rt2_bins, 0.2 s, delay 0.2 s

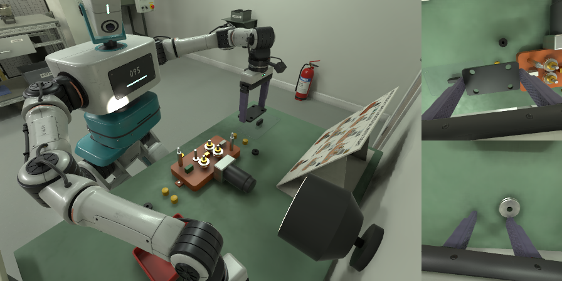R 675 -427 16, 24 -11 -96, 41 91 0, 62. L 522 175 146, 0 0 -100, -29 -96 0, 111. Base. Camera 692 -508 575, -35 69 -64, 89 45 -1

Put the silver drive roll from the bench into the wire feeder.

0 131 133 128 128 128 128 115 128 128 128 128 128 128 53 128 128 128
